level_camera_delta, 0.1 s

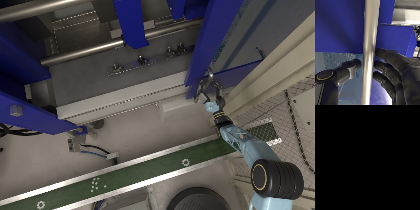R 268 1104 423, -30 0 95, -95 0 -30, 26, tips 0 -26 175, 30 23 178, 0 23 178, -30 23 178. Camera 2203, -1 97 26, 100 1 0

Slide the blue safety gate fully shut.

R500500500500500500493t500504500i500496500m500496500r500496500
